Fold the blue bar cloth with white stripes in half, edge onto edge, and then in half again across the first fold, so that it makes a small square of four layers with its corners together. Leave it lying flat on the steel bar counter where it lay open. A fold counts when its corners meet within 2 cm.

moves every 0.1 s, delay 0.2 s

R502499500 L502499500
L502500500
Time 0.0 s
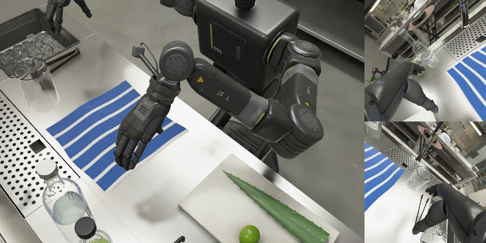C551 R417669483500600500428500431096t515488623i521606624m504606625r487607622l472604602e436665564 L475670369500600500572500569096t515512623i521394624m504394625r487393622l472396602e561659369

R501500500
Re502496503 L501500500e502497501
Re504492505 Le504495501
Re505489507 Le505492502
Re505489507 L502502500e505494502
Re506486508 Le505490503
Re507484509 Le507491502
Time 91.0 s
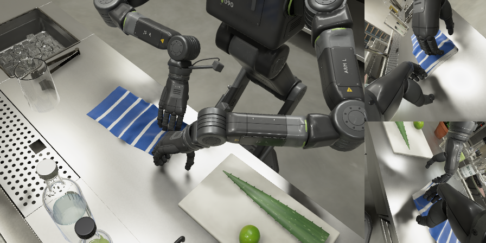C551 R496712420489599509485507401052t515513625i521580626m504580625r487580622l473583609e447664496 L496713384499599486585493448052t515487624i521420625m504419625r488419622l473417609e592660373

L501505500
L501504500i500498500
hold
L501503500
Li501497501
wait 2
Li500497501
R499500501
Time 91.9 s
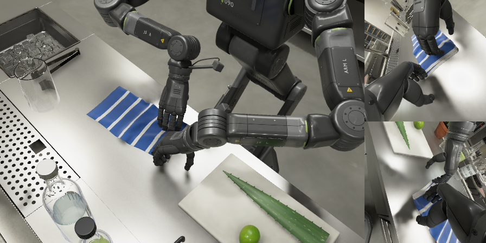C551 R496712420489599509485507401052t515513625i521580626m504580625r487580622l473583609e447664496 L495713384499599486585494448052t515487624i521421625m504419625r488419622l473417609e592660373

R499501501
Li500496500
R500501501
hold
R501500502
R501500503 Li500496501
R502500504
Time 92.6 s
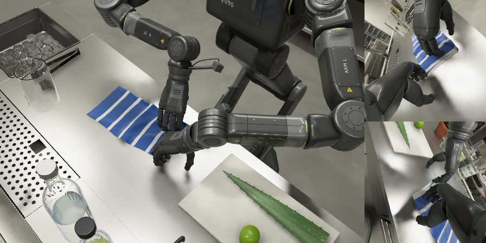C551 R496712420489599509485507401052t515513625i521580626m504580625r487580622l473583609e447664496 L496713384499599486585494448052t515487624i521420625m504419625r488419622l473417609e592660373

R503500504
R503500504i501500500 Li500495500
R503500504
R503500504
R503500504
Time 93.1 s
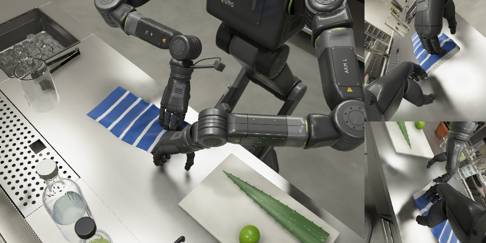C551 R497712421489599508485507401052t515513625i521580626m504580625r487580622l473583609e447664496 L496712384499599486585494448052t515487624i521420626m504419625r488419622l473417609e592660373

R502500504
R501500503
hold
Li500495500
hold
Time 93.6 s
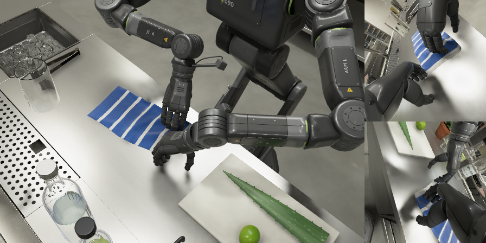C551 R498712423489599508485507401052t515513625i521581626m504580625r487580622l473583609e448665496 L496713384499599486585494448053t515487624i521419625m504419625r488419622l473417609e592660373

Ri500498500
hold
R500499501
Ri500497500
R499498501
Ri500498499
R499497501500501500500 Li500496501
R503497501500506499500i500501500
R507497501500512498500i500502501
R511499503499516497500
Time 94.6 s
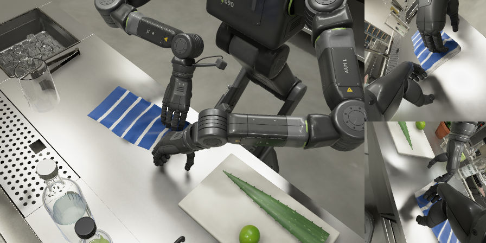C551 R498712423489599509484507402051t515513625i521578625m504580625r487580622l473583609e448665496 L496713384499599486585494448053t515487624i521419625m504419625r488419622l473417609e592660373

R512499504499518497500 Li501496500
R514499506499518497500
R515499506499518496500
R514499506498517497500
R512500506498515498500e513508490
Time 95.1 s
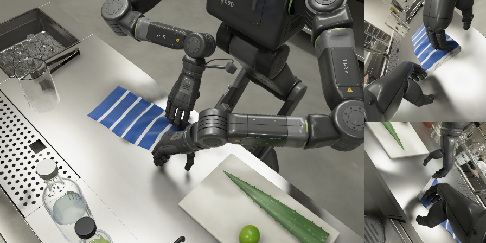C551 R505711424498600509456507411052t515513625i521580626m504580625r487580622l473583609e454670490 L496713384499599486585494448053t515487624i521419625m504419625r488419622l473417609e592660373

R509501505499510499500
R505503504
R502504502 Li500497500
R500504501
R500503501
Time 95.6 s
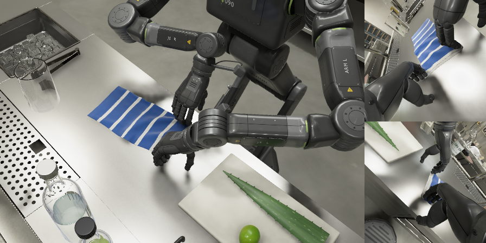C551 R509712426501600508443507418052t515513625i521580626m504580625r487580622l473583609e458673487 L496713384499599486585494448053t515487624i521419625m504419625r488419622l473417609e592660373

Li500497501
hold
hold
Rm500501500
hold
Ri501500500 Li501497500
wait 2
L501503501
L501502501
L501500501
L501499501
R500501502 L501496500500501499500i500499500
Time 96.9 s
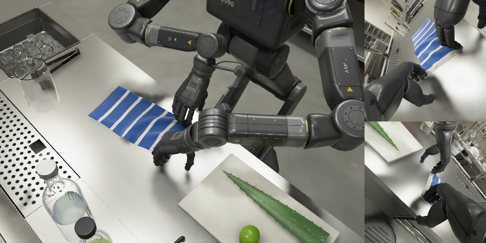C551 R509713426501600507443506418052t515513625i521580625m504580625r487580622l473583609e458673487 L496713384499599486585494448053t515487624i521419625m504419625r488419622l473417609e592660373

R500500502i501501500 L501492499502501500500
R500498502 L501486499504501500500i500501500
R500496501501499499500i500501500 L500483500505501500500i500502500
R499490502499494500500 L499481501506502499500
R496484503498489500500 L497481502506502500500
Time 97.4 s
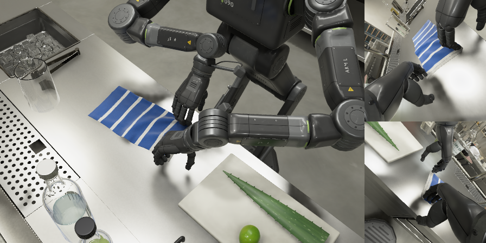C551 R509712426501600508443507418052t515513625i522580625m504581625r487580622l473583609e458673487 L496710384499599489584495447054t515487624i521418626m504419625r488419622l473417609e593659373

R490478506497483500500 L495482503506502500500
R483476508497481499500i500499500 L493484504505502500500
R474477512496479499500 L492488505
R469482514496480499500e467480546 L493492505502501499500
R470487513496481499500 L495495505
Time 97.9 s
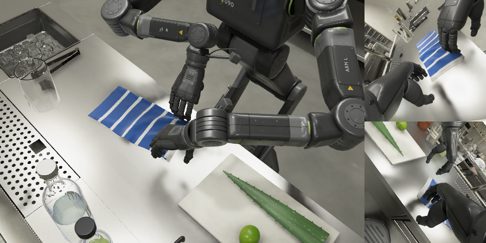C551 R506705427500600505460504408052t515513625i521581625m504581625r487580622l473583609e451668493 L495702384499600499583500444053t515487624i521419626m504419625r488419622l473417609e590657373

R476492510497482499500 L496496504501500500500
R487496506498488499500
hold
hold
R501500501
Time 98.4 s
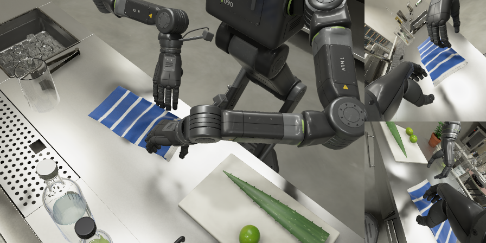C551 R494699432501600500489500401052t515513625i521580625m504581625r487580622l473583609e440661512 L492700386500600501582500443053t515487624i521419626m504419625r488419622l473417609e587657373

hold
hold
R496499503500488500500 L495499508
R491500505500476500500 L488500514
R484500507500467500500 L477500523
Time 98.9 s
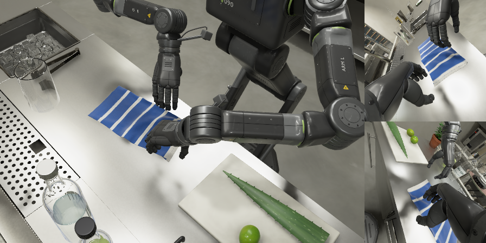C551 R494700432501600499490499401052t515513625i521580625m504581625r487580622l473583609e440661512 L492700386500600501582501443053t515487624i521419626m504419625r488419622l473417609e587657373

R480500509499465499500 L469501527e471501504
R477501509499464499500 L465503530500500501500e466502506
R477503508499465499500 L465504530e467501507
R479506505499467500500 L466505530
R482510502499469500500 L467505529
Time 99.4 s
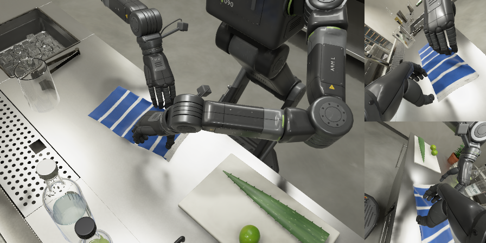C551 R487700435501600500538500408052t515513625i521580625m504581625r487580622l473583609e436656524 L481701396500600501582501443053t515487624i521419626m504419625r488419622l473417609e577658374

R487513498499473499500 L470507529
R491514495500477499500 L474509527
R495512494500484500500 L484509522
R498508495500489500500 L492509516500499501500
L499505508
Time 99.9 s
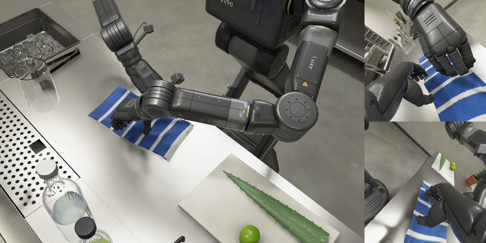C551 R478706435503600500579498438052t515513625i521580625m504581625r487580622l473583609e437658521 L465705411499600501582501443053t515487624i521419626m504419625r488419622l473417609e559660381

R501500499
hold
hold
hold
hold
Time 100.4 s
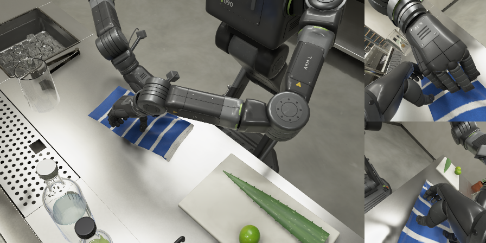C551 R478708434503600500582498444052t515513625i521580625m504581625r487580622l473583609e437659520 L464707414499600501583502444053t515487624i521419626m504419625r488419622l473417609e559661381

hold
R501499500500499501500
L502499500
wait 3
R501500501 L501500500
R502505501499501500500 L501506500
R502510501 L501512500
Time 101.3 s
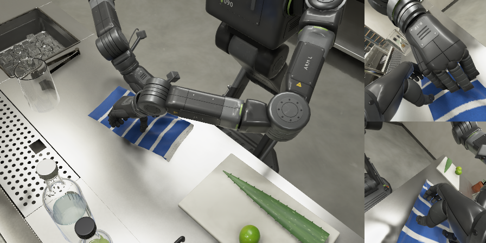C551 R478708434502600500583498444052t515513625i521580625m504581625r487580622l473583609e437659519 L464707414499600501583502444053t515487624i521419626m504419625r488419622l473417609e559662381

R502512501499501501500 L500515501
R501511501 L500513501
R501508501 L501509501
R501506501 L502506500
R501504500 L501504500
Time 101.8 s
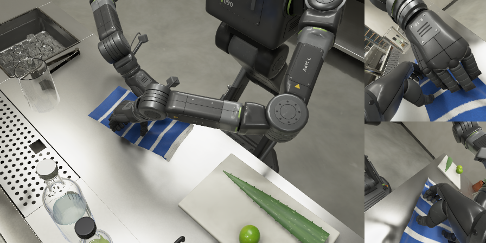C551 R478712434501600499582498443052t515513625i521580625m504581625r487580622l473583609e438661520 L464712414499600501583502444053t515487624i521419626m504419625r488419622l473417609e559664382

L501505500
hold
L501504500t500499500
R500503501t499501499
R501503501t499503500i500497500m500497500r500497500l500497500 L502503500t500497500i500503500m500502501r500503500l500502500
R502503500t500503500i500499500m500499500r500495500l500494500 L503503499i500502500m500500501r500506500l500506500
